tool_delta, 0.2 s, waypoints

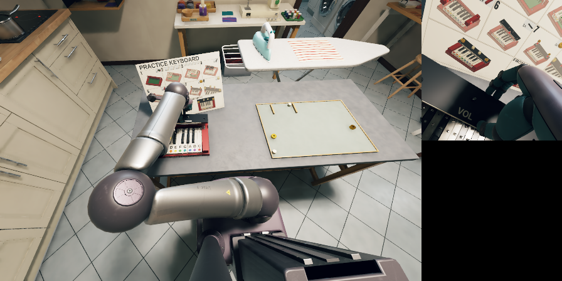R -144 554 459, -6 99 -14, -3 13 99, 42, tips 15 18 124, 23 75 125, 6 76 125, -10 43 56, -22 42 51. Base. Head -4 60. Camera 666, 0 87 50, 100 0 0

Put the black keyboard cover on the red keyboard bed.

R500483508498498499485t503529491i499487498m500488497r500500500l500500500
